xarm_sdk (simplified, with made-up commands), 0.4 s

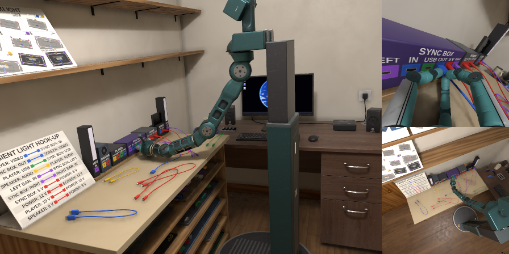R 706 25 873, 77 -63 -8, -64 -76 -9, 6, tips 0 -15 151, 8 5 147, -8 4 147. Base. Camera -419 1508 1426, 45 -86 -25, -89 -45 -9
arm.set_servo_cartesian([706.3, 25.2, 873.4, -130.6, -82.9, -89.2])
arm.set_gripper_position(33)
arm.move_thumb(0.0, -15.1, 151.5)
arm.move_index(8.1, 4.7, 147.0)
arm.move_middle(-7.8, 4.5, 147.0)
base.move(0.0, 0.0, 0.0)

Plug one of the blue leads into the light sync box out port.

arm.set_servo_cartesian([708.4, 25.7, 873.4, -134.0, -82.5, -85.2])
arm.set_gripper_position(6)
arm.move_thumb(0.0, -19.1, 153.2)
arm.move_index(4.3, 2.5, 144.2)
arm.move_middle(-4.2, 2.2, 143.9)
